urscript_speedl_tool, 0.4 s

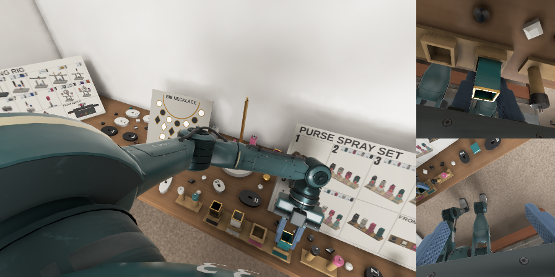R 410 213 10, 0 100 0, 74 0 -67, 110. L 212 574 220, -23 87 -44, 90 1 -44, 30. Base. Head 42 42. Camera 626, 0 67 74, 100 0 0

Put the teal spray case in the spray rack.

speedl(in_tool([0.000, 0.000, 0.000, 0.00, 0.00, 0.00]), a=5) # right
rq_move(0) # right
speedl(in_tool([0.006, 0.000, 0.013, 0.00, 0.00, 0.00]), a=5) # left
rq_move(255) # left
set_base([0.000, 0.000, 0.000])
set_head([0.00, 0.00])
